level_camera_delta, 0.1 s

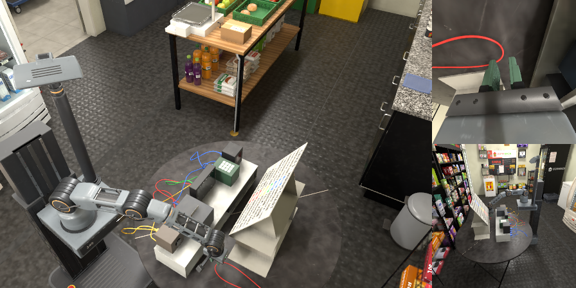R 18 1479 732, 4 100 8, -87 0 50, 21. Base. Camera 1535, 1 72 70, 100 -1 0

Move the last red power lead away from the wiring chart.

R501514496498503500504 B500500500
